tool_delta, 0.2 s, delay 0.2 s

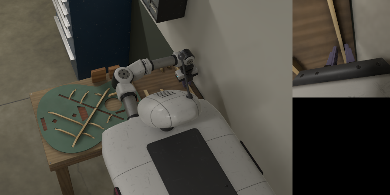R 323 1405 1216, 18 98 7, 90 -19 38, 22. Base. Camera 1404, 6 78 62, 100 -7 0

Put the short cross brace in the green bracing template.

R500500500500500500478 B500500500
